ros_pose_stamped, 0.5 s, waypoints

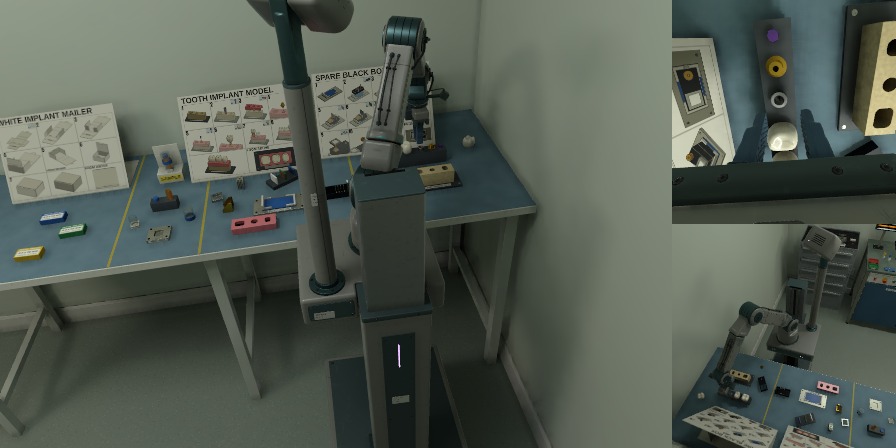R 555 -211 104, -1 -1 -100, -100 -2 1, 34. Base. Camera -993 124 1032, 78 -1 -63, -9 -99 -10
pose: {position: {x: 0.5545, y: -0.2107, z: 0.1044}, orientation: {x: 0.716, y: -0.698, z: 0.001, w: 0.006}}
gripper: {position: 0.0339}
base: {forward: 0.0000, left: 0.0000, turn_left: 0.000}

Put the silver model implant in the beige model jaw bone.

pose: {position: {x: 0.5593, y: -0.2211, z: 0.0877}, orientation: {x: 0.716, y: -0.698, z: 0.002, w: 0.002}}
